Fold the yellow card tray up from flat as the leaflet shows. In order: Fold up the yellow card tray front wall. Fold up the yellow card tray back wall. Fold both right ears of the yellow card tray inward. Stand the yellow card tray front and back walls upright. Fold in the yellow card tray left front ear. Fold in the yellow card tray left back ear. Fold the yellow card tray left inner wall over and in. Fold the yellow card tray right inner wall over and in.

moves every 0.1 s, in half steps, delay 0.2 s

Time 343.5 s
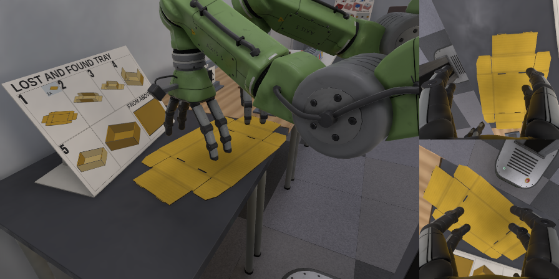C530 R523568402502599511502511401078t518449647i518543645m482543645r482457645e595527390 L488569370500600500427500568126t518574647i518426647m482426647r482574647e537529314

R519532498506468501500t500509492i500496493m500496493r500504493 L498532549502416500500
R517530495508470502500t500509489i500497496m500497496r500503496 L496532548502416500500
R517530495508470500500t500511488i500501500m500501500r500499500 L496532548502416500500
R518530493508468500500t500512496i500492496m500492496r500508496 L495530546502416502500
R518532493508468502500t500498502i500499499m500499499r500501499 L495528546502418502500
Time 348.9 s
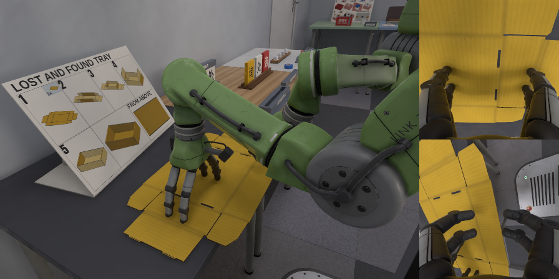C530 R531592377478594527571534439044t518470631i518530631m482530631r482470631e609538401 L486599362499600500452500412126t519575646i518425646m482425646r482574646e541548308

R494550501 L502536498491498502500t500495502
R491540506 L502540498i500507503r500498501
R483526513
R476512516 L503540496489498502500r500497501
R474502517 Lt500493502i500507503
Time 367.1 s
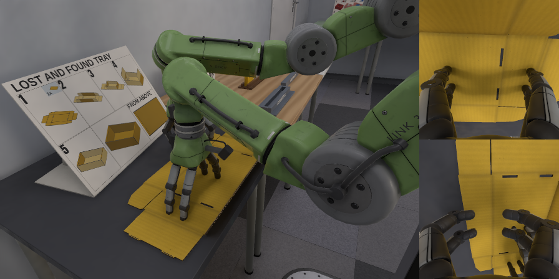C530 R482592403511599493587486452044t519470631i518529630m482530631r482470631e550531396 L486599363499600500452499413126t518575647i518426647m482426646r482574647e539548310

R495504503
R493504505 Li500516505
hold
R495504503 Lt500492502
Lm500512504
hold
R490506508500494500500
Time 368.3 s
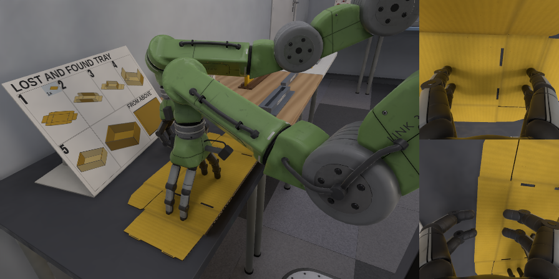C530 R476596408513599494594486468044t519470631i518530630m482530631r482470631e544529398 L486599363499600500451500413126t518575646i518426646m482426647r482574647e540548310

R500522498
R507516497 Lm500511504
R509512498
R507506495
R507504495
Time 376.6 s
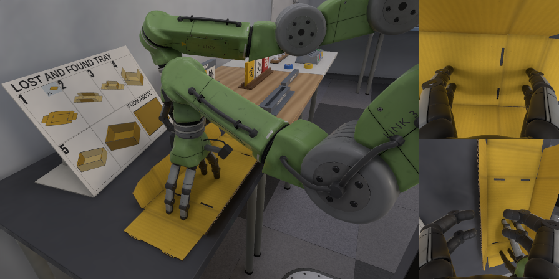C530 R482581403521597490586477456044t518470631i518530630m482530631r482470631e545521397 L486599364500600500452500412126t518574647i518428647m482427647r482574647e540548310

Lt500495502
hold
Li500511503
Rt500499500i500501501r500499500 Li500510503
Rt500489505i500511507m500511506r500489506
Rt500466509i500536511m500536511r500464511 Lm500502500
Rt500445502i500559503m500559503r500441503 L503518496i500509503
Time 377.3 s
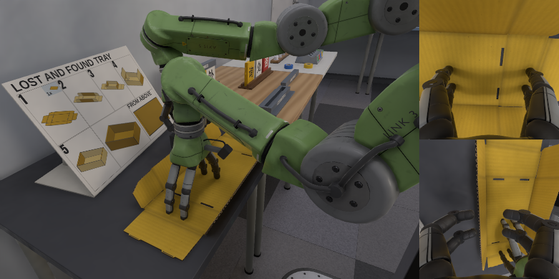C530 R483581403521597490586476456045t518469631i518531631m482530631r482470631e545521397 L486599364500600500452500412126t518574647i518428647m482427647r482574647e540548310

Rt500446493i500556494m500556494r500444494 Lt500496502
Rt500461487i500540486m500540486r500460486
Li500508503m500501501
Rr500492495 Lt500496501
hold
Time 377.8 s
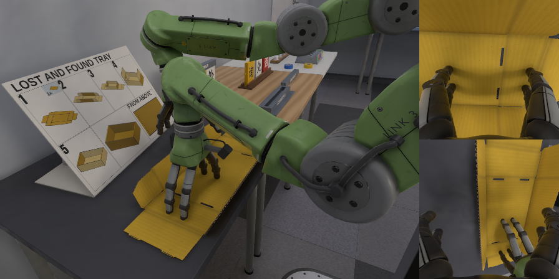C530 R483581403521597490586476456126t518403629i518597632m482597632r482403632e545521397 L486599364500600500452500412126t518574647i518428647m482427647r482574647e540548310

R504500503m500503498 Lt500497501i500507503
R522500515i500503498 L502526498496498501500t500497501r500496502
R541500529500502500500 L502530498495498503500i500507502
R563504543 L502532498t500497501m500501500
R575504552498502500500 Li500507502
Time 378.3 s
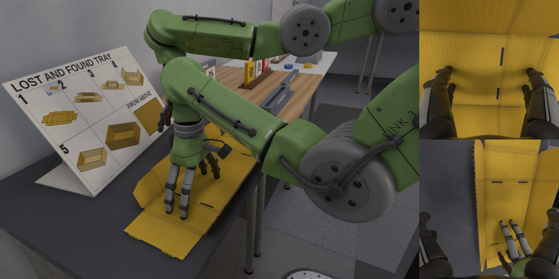C530 R486580404521597490586477455126t518400627i518601630m482602629r482398629e547521397 L486599364500600500452500412126t519574647i518427647m482426647r482574647e539548310

R579504555498502500500 Lt500497501i500506502
R576504556500502500500
R575506556500502500500
R567514550498502500500 L501532496493498503500
R539538528 Li500505502m500499500
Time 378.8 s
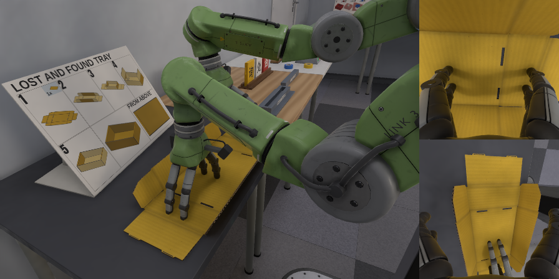C530 R507581418518598489586479454126t518400627i518602629m482603628r482398629e565525399 L486599364500600500452500412126t519575646i518428647m482427647r482575647e539548310

R515554507
R514538493501500496500 Lt499496501i500504502r500494501
R525512485499500496500 Lt499496502i500504503
R534500484
R538502483
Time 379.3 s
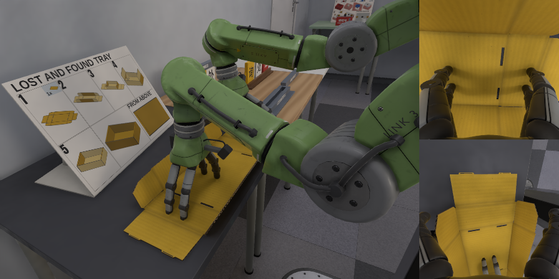C530 R517589421519597488585477453126t518400627i518602629m482603628r482397628e574531398 L486599364500600500452500412126t519574646i518427646m482426647r482574646e539548310

R539506477502500500500 Li500504502
R539510469503500505500 Lr500496502
R529512459506500509500
R513514447507498514500r500503502 Li500504501
R493520442507496516500 Lr500496502
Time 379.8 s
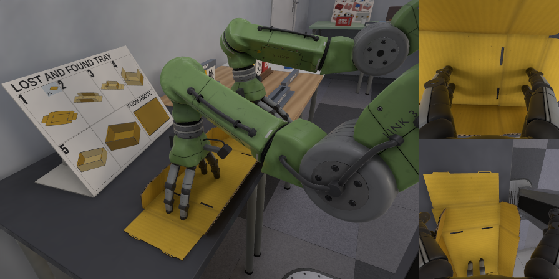C530 R527589415515598490586482451126t518400627i518602629m482603628r482395626e586532393 L486599364500600500452500412126t519574647i518426647m482426647r482573646e539548310

R477526440507494516500r500506505 Lr500496502
R464528446506490511500r500507506 Lt499497501r500496502
R458526457503488507500r500509507 Li500503501r500496502
R453522472502488500500r500510508
R451514488r500509506
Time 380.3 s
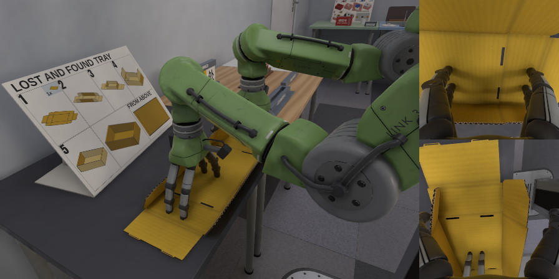C530 R521592403499600499585500448126t519400627i518602629m482603628r482393625e597535389 L486599364500600501452501412126t519575647i518426647m482426647r482574647e539548310

R468508498 Lt499497501i500504502
R485508501
hold
R506508499r500500501
R540510506r500499500
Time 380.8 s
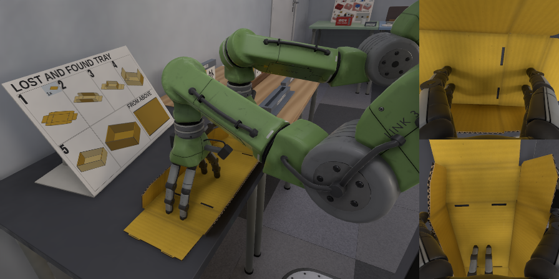C530 R513593401497600500587502450126t519400627i518602628m482603628r482402631e590536390 L486599364499600500452500412126t518575647i518426646m482425646r482574647e539548310

R569514520500496498500 Li500504503m500501501
R575520544504498503500r500503502 Li500505503m500502501r500497501
R559520563506500509500r500504503
R517494567509500514500r500503502 Lt499497501m500503501
R486474558511500516500 Lm500503501r500497501
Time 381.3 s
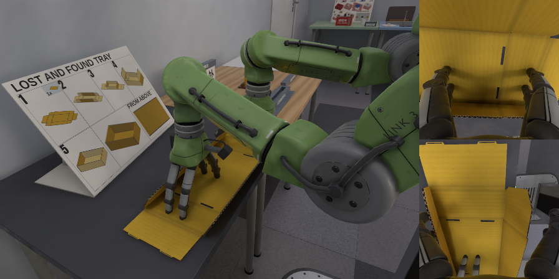C530 R526595407494600501588506452126t518400627i518602629m482603628r482398629e601537388 L486599364499600500452499412126t518575646i518425647m482424646r482574647e539548310

R474472540511502516500r500501501 Li500506502m500503501
R475482524509502514500
R470490516506500509500r500498498 Lm500503501
R464494519503500507500r500498498 Lt499496502
R460498525502500502500 Lt499495502i500507503m500504501
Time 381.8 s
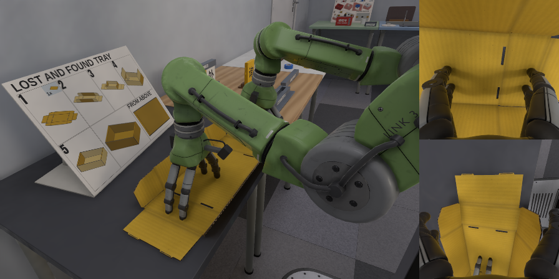C530 R523590418480597510585522453126t518400627i518602629m482603628r482400630e606538385 L486599364499600500452500412126t518575646i518425646m482425646r482574646e539548310

R458502526
R452508525498500498500m500498502
R447512520497500493500 Lt500495502
R444514505496500489500 Lm500504502
R442512486493500486500m500495504 Lt500495502i500508503
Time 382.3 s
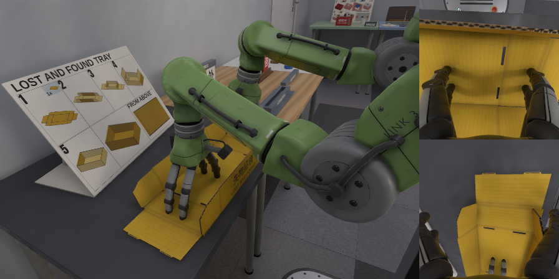C530 R512589424480598509585522453126t518400627i518602629m482604627r482400630e596539389 L486599364499600500452499412126t518575646i518425646m482425646r482574646e539548310

R444514466491504484500m500493505
R451518449491506484500m500492506 Lm500504502
R467520440492508488500m500491507 Lm500504502
R482520437493512493500m500491507 L507536495
R505514446499510494500 Lm500502501
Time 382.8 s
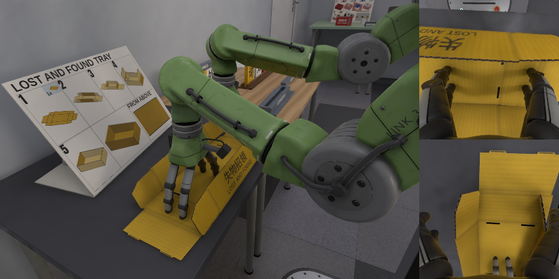C530 R503592417496600500590504456126t518400627i518602629m482605627r482400630e578537395 L485599364500600502453502412126t518575646i518426647m482426647r482574646e539548310

R515502456 Lt500493502m500502501r500495502
R515500475m500498501 Li500507502
R508502489m500499500 Lm500503501
Rm500501500r500497498
R495504505m500503499
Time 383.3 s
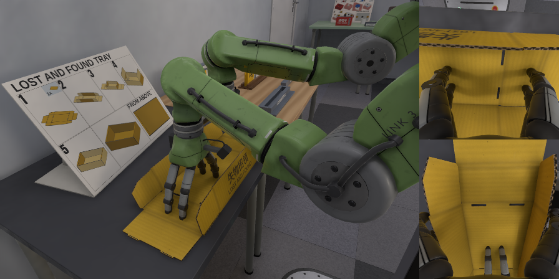C530 R504594406499600499588501452126t518400627i518602628m482598631r482400630e579536392 L485599364499600500453500412126t518575646i518425646m482426647r482574647e539548310

R481496523m500503498 Li500508503
R473490535
R478492526m500499500
Lt500493503i500509504
R497500505r500501501
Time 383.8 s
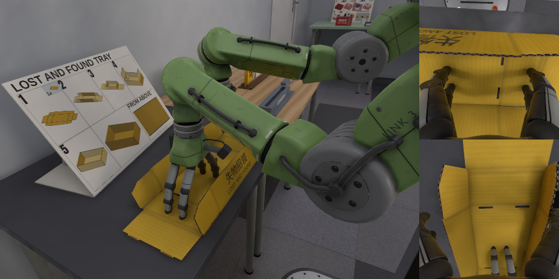C530 R501593410499600499588500452126t518400627i518602628m482602629r482397628e576535394 L485599364499600500453500412126t518575646i518425646m482426646r482574647e539548310

hold
R502500502502500502500m500501499 Lm500504501
R518496500504500509500
R539490500509498516500m500502499
R560488506512498523500m500502499
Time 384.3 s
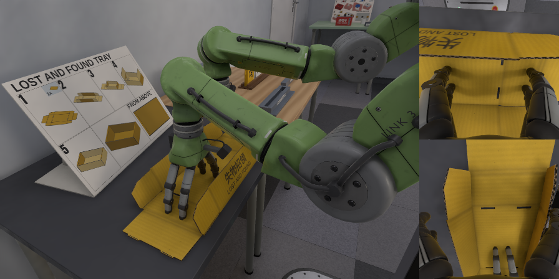C530 R501592410498600500587502451126t518400627i518602628m482601629r482398629e576535394 L485599364499600500453500412126t518575647i518425646m482426646r482574647e539548310

R573488515513500525500 Li500510504
R581492535513500525500 Lm500504502
R578498548512500523500m500498501
R556502556511500516500 Lt499493503
R526504554510500512500
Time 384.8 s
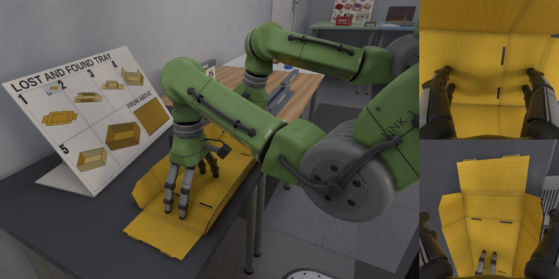C530 R519589415476597511585526453126t518400627i518602629m482604628r482398629e603538387 L485599364499600500453500412126t518575646i518426647m482426646r482574647e539548310

R491502545
R467498532 Li500510503
R454494525 Lt500493502
R453494521
R452494515m500502499
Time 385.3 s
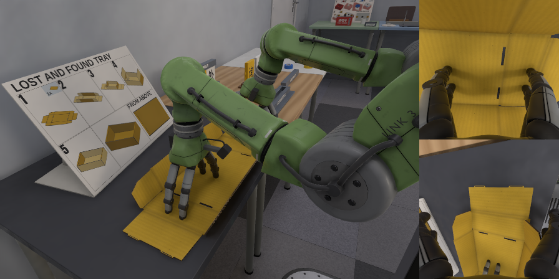C530 R520588427469594515582534455126t518400627i518602629m482601629r482398629e608538383 L485599364499600500453500412126t518575647i518426647m482426647r482574647e539548310

R452492507499500496500
R449496492494500491500m500502499
R449504480491500486500m500499500
R451510470490500480500
R456514463488500477500m500499501
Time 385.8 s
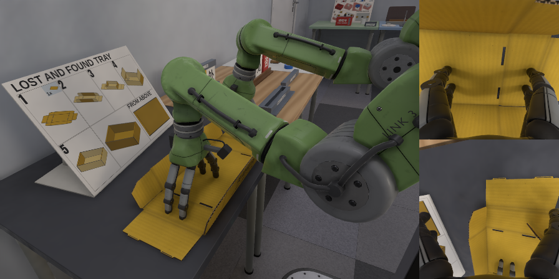C530 R507587428474596513584529454126t518400627i518602629m482604627r482398629e594539389 L485599364499600500453500412126t518575646i518426646m482426647r482574647e539548310

R462520458488500479500
R471524453489500484500m500501499
R482524447492500488500 Li500511504
R495522442496502491500
R509520447497502493500 Lm500503502
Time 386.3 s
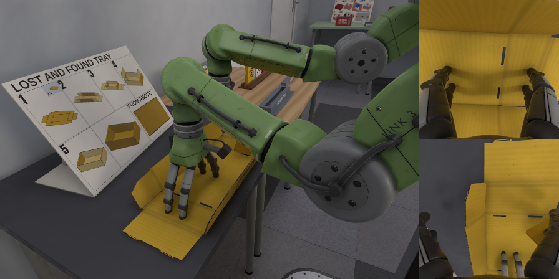C530 R498592415493600503588508453126t518400627i518602629m482603628r482398629e576536394 L485599364499600500453500412126t518575646i518426646m482426647r482574647e539548310

R515518458497500495500 Lt500492503
R513512478
R505506497
R490498520496500497500 Lm500504501
R482490539494500491500 Li500511505
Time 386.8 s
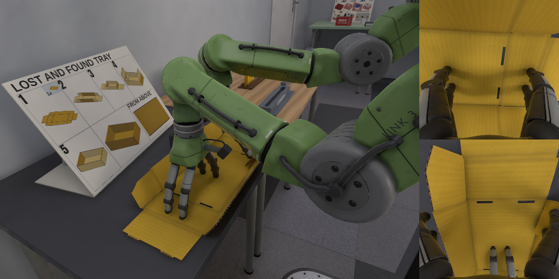C530 R500596406496600501588504452126t518400627i518602629m482601629r482398629e578536392 L485599364499600500453499412126t518575647i518425646m482426647r482574647e539548310

R495480546489500482500m500502498
R515474550487500475500m500502499
R536476564485500471500m500501499 Li500512504
R555482574484500468500
R571490563485500473500
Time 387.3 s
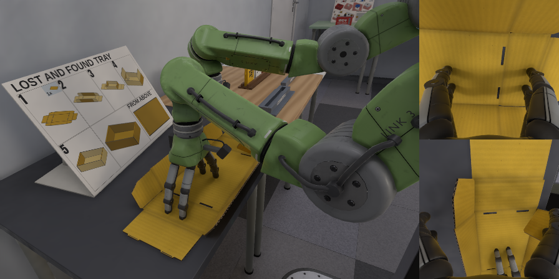C530 R501591416511599492587487453126t518400627i518602629m482603628r482398629e569532397 L485599364499600500453500412126t519574647i518426647m482426647r482574647e539548310

R571496545490500480500
R544500523495500487500
R515500507
Li500511503m500503501
hold
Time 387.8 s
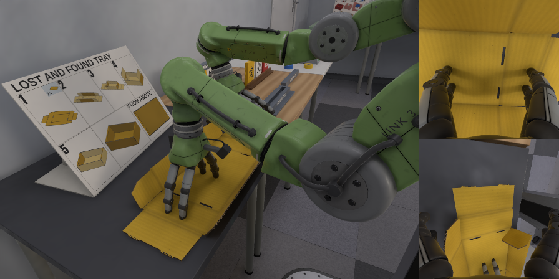C530 R517589428529594482583466455126t518400627i518602629m482601629r482398629e567526403 L485599364499600500453500412126t519575646i518426647m482426647r482574647e539548310

hold
hold
Li500512504
R498502502
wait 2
R500500498
R516500491
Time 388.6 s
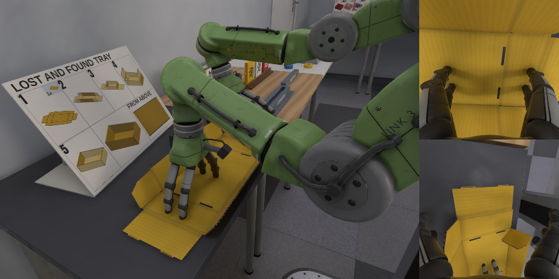C530 R517589428529594483583466455126t518400627i518602629m482601629r482398629e566526403 L485599364499600500453499412126t519575646i518426646m482426646r482574647e539548310

R532500484e534490482 Lr500495502e507506495
R539496479 Lt499492503
R541494478 Li500512505
R536494473500500500500
R527496467502500502500
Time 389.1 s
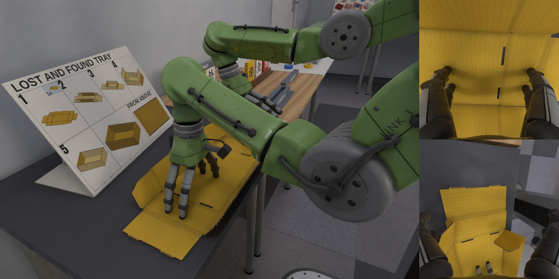C530 R523588425529594483583467455126t518400627i518602629m482601630r482397628e572525400 L485599364499600500453499412126t519575647i518426646m482426646r482574647e539548310

R516500458505500507500
R507504453505500513500 Li500513504
R498510447509500518500
R491516445510500520500r500502501
R485522444510498520500 Lt500492502
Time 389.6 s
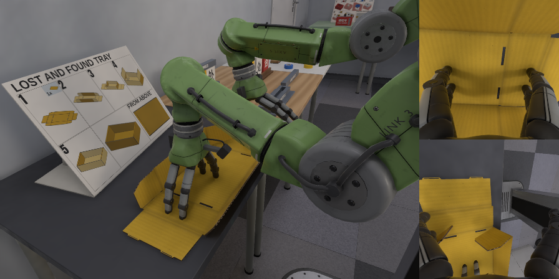C530 R529587415522597486585474453126t518400627i518602629m482601630r482397628e585525393 L485599364499600500453500412126t518575647i518426647m482426646r482574647e539548310

R478524447509498518500
R462524454505500513500
R448522463502500509500r500499499e479520504 Lm500503502
R445522479501500506500r500498498 Lt500492503
R451518492501500504500
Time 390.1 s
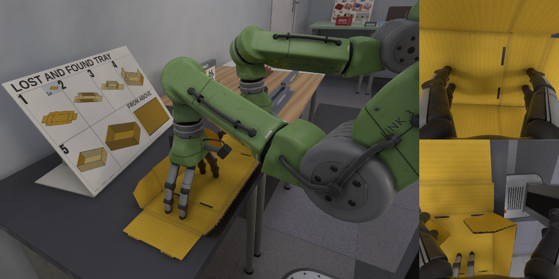C530 R524593401506600496587493452126t518400627i518602629m482601630r482400630e595530390 L485599364499600500453500412126t518575646i518426646m482426646r482574647e539548310

R467510500r500497498
R487502504r500496497 Lm500503501
R515494507501500504500r500496497
R533486507504500509500
R529478506511500518500r500498498 Lt500491503
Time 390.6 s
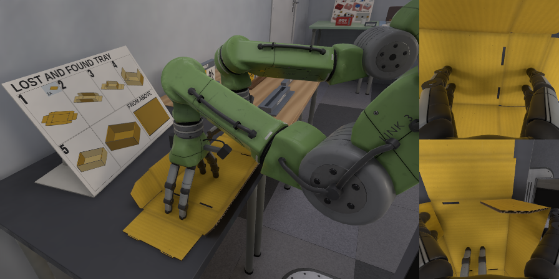C530 R514596398503600497588496452126t518400627i518602629m482601630r482398629e588533391 L485599364499600500453500412126t518575646i518426647m482426647r482574647e539549310

R509472504515500527500
R486474499515500525500r500501500
R471480494512500521500 Lm500503501
R475488493506500511500
Rr500498498 Lr500495501
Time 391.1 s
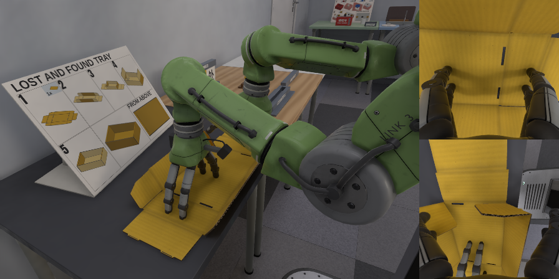C530 R518590399485599507586517453126t518400627i518602629m482601630r482398629e603533390 L485599364499600500453500412126t518575646i518426647m482426647r482574647e539549310

Rr500497498
Lm500503501
hold
Lt500491504r500496502
Li500514504
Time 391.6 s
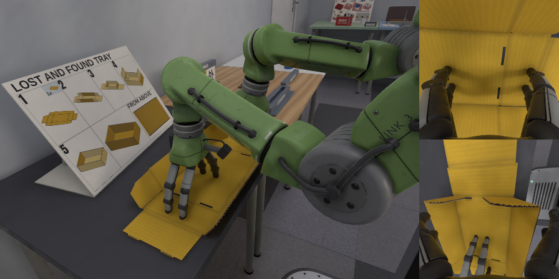C530 R515588398480597510585523453126t518400627i518602629m482601630r482398629e603533390 L485599364499600500453500412126t518575646i518426646m482426647r482574646e539549311

R485500503500500502500
R456496504502500502500
R434494503500500498500
R427498506496500491500 Lr500496502
R437508508491500486500m500501499 Lt500491503i500514505
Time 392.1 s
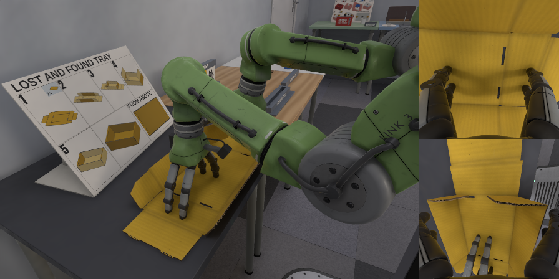C530 R511588398479597511585524453126t518400627i518602629m482601629r482398629e600534390 L485599364499600500453499412126t518575647i518426646m482426647r482574646e539549311

R459516510487500481500
R476520509488502477500
R484524507487502475500 Lt499492502i500514505
R491522502488502479500
R498516498i500497502m500498502 Lm500502501
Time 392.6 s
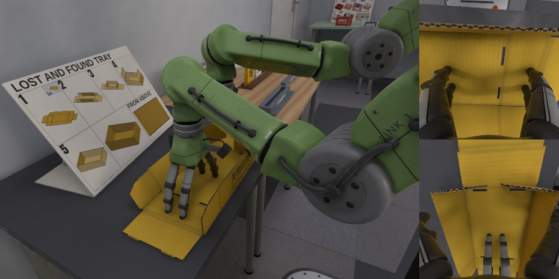C530 R500590400494600502588506453126t518400627i518604627m482604627r482398629e579532391 L485599364498600500454499411126t519574647i518426646m482426647r482574647e539549311

R510514492i500496503m500497502
R519516487502504502500m500497503
R525520485504504503500m500497503r500502502
R523520488504502503500t500499500 Li500515505r500497501
R516524493r500504503
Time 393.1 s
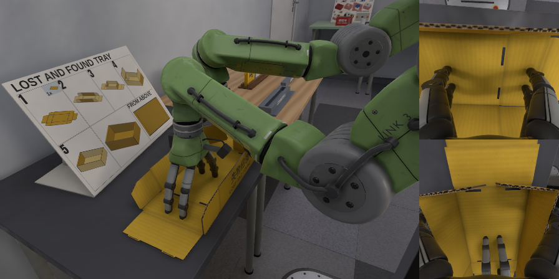C530 R501593399501600498588498453126t519399627i518602629m482603628r482396627e576532392 L485599364499600500454499411126t518574646i518425646m482426647r482574647e539549311

R511528496m500497502
R509532498r500506504 L508524491
R511534498i500501499r500505504 L508512491
Rt500501500 L507492493i500516505m500503501
L509472496t500495502
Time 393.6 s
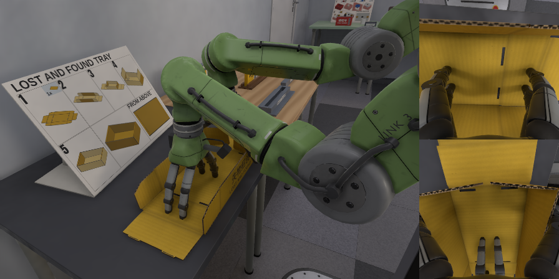C530 R503595397496600500587503451126t519398627i518601630m482602628r482396627e581533391 L485599364499600500454499411126t518574647i518425646m482426646r482573647e539549311

R508520500 L504454501498504502500t500502500i500509503m500501501r500501500
Ri500502499 L502444502498506500500t501506498i500493498m500498499r500502499
L500446498498522500500t501506498i500488496r500503499
L495448493500556500500i500488496
Ri500499501 L487456481500582498500t500502499i500492497
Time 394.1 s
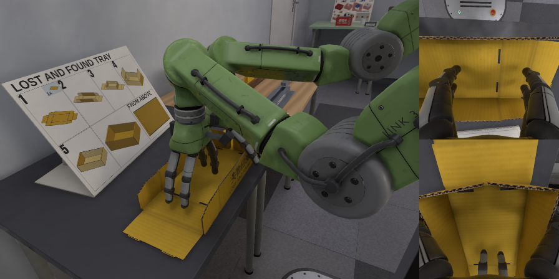C530 R503596397497600499587502452126t519400627i518603628m482602629r482398629e581533391 L487589363499600498450498414119t518571648i518436650m482427647r482572647e539545311

Rm500499501 L480470465500590498500
Ri500497502 L474486456500590500500
L469496453498590500500
Ri500497502 L467504453498590500500
Rr500502502 L469508453500590498500
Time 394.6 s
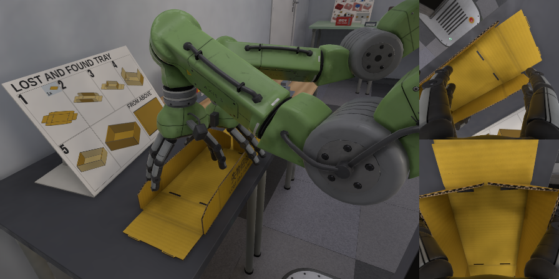C530 R503596397497600499587502452126t519400627i518604627m482602628r482398629e581533391 L482580357498600500407498464126t518574647i518426647m482426646r482574647e539540309

L471508460500584498500
Rr500502502 L478506469498570500500e501484494
Ri500501499e496500499 L486504479498548502500e503486496
Rr500504503 L494504491500522502500
hold
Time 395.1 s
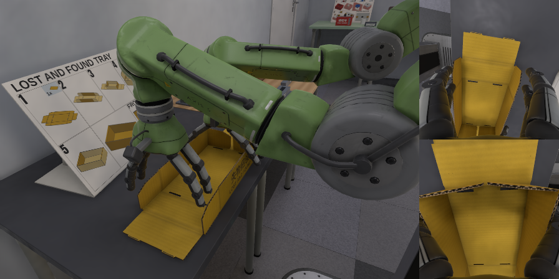C530 R503596397497600499587502451126t519400627i518601630m482603628r482396627e581533391 L474582346500600501408500540126t518574647i518426647m482426646r482574647e539536307

Rt500499499i500502498
hold
Ri500503498
Rt500498499
L500500502
L500502502
Rm500497502
Ri500498502
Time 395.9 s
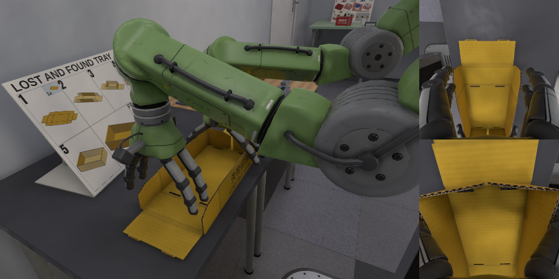C530 R503596397497600499587502452126t519398627i518605626m482603628r482398629e581533391 L474582345499600501413499549126t518574647i518426647m482426646r482574647e539535307

Ri500497502
hold
Ri500497502 Lt500504498i500496498m500496498r500504498
Ri500499501 Lt500513492i500487493m500487493r500513493
Rt499500500m500501500 Lt500521486i500478487m500478487r500522487
Lt500524483i500476484m500476484r500524484
Rt500501500 Lt500515487i500482487
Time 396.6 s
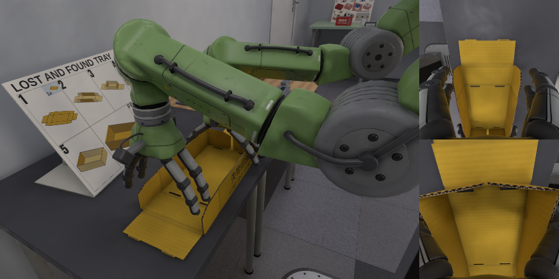C530 R503596397497600499587502452126t519398627i518602629m482601629r482398629e581533391 L474582345499600501413499549126t518582642i518419643m482419643r482581643e539535307

Ri500499501r500502502 Lt500507493r500509492
Rm500495504 Lm500496497
hold
Rm500494504 L500502502
L500520500
Ri500498502m500497502 L498542498500498500500
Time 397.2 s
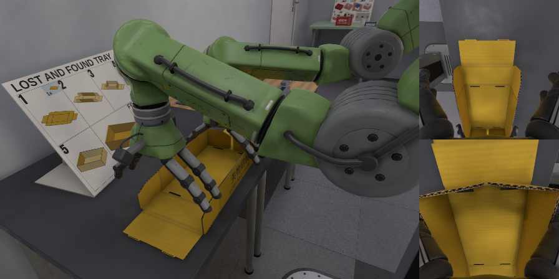C530 R503596397497600499587502452126t518400627i518603628m482603628r482396627e581533391 L474582345499600501413499549126t518601627i518398629m482398629r482600630e539535307

Rr500505504 L498556498500496500500
Rt500499499m500501500 L496558499500496500500
Ri500497502 L485540505
L471514513
Rt500498499 L458500526
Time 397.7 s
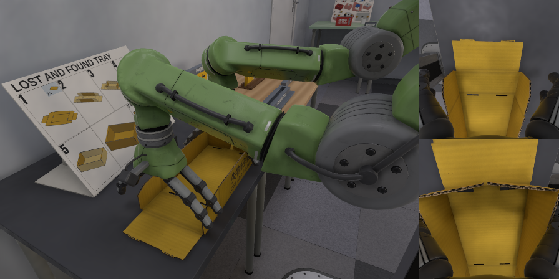C530 R503596397497600499587502452126t518400627i518603628m482601629r482397628e581533391 L473593344500600500412500547126t518601627i518398629m482398629r482600630e540539306

L453498542
L462496560
Rm500496503 L477498573
Ri500500501 L500498573
Ri500501500m500496503r500505504 L523500570
